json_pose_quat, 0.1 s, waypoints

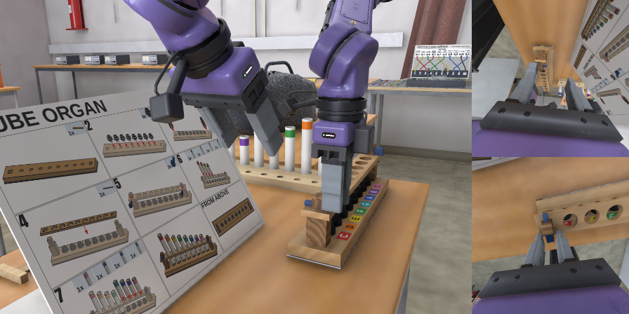R 308 54 104, 0 1 -100, 5 -100 -1, 26. L 380 180 216, -7 -57 -82, 99 -11 0, 62. Base. Camera 117 603 330, 54 -80 -27, -83 -55 -2
{"right": {"position": [0.308, 0.054, 0.104], "rotation": [0.003, -1.000, -0.026, -0.002], "gripper": 0.026}, "left": {"position": [0.380, 0.180, 0.216], "rotation": [0.199, 0.711, 0.636, -0.226], "gripper": 0.062}, "base": [0.000, 0.000, 0.000]}

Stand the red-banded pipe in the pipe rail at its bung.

{"right": {"position": [0.308, 0.054, 0.113]}, "base": [0.000, 0.000, -0.001]}
